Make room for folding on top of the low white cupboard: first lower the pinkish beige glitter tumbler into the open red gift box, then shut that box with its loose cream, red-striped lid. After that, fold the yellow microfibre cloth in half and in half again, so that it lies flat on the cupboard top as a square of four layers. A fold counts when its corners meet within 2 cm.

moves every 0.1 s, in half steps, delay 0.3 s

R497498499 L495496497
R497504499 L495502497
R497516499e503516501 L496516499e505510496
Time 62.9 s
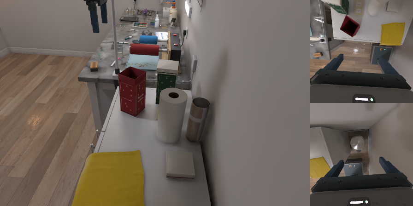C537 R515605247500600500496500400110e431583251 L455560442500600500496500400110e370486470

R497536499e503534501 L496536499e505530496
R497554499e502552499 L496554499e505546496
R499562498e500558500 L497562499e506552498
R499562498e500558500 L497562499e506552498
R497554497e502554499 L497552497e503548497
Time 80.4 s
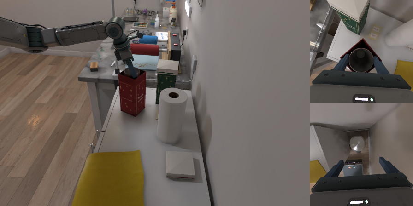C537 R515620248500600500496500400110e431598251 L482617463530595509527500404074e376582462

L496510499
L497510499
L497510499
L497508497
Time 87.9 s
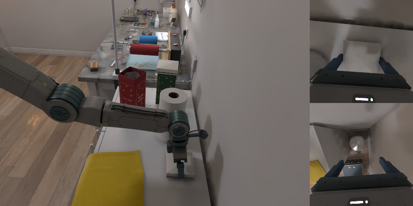C537 R515620247500600500496500400110e431598251 L535669374516599499496500400110e437597375

L496500499
hold
L496496499500500500492
hold
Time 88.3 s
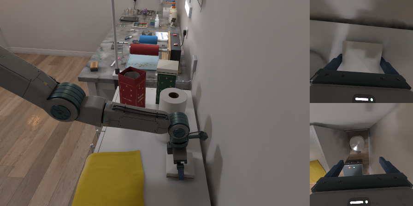C537 R515620247500600500496500400110e431598251 L536671374515599499496500400110e438596375

hold
hold
L496496501500500500492
hold
L496496501500500500492
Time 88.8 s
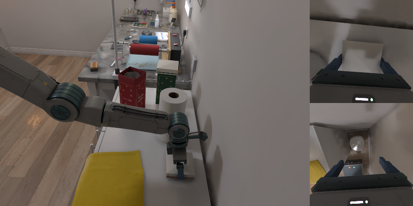C537 R515620247500600500496500400110e431598251 L536671374515599499496500400105e438596375

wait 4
L496498501
hold
hold
hold
L496478501500502500500
L496456501500504500500
L498420501501506497500
L497392499501508497500
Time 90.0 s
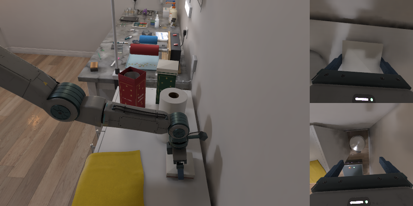C537 R515620247500600500496500400110e431598251 L535671374515599499496500400105e438596375

L497370499501510496500
L497358499501512497500
L498352501503512497500
L498350501503512497500
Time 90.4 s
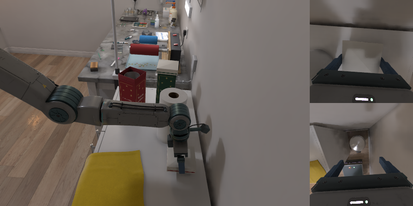C537 R516620247499600500496500400110e431598251 L536659374516599499493501400105e436599375

L497350505503512495500
L494350508503514495500
L486354521503514495500
L476360537502516493500
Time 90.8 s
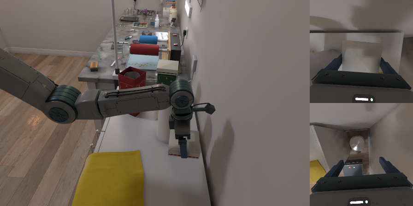C537 R515620247499600500496500400110e431598251 L536636374519598499486502401105e436599376

L460378561502516493500
L448398581502516493500
L435428602504516492500
L427452615504514492500
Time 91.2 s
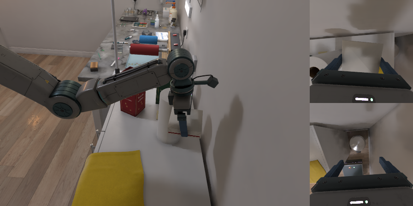C537 R515620247500600500496500400110e431598251 L534613378522598499478504402105e438596378

L422478621505514494500
L419494624503512497500
L419506624502512499500
L419510624502510499500
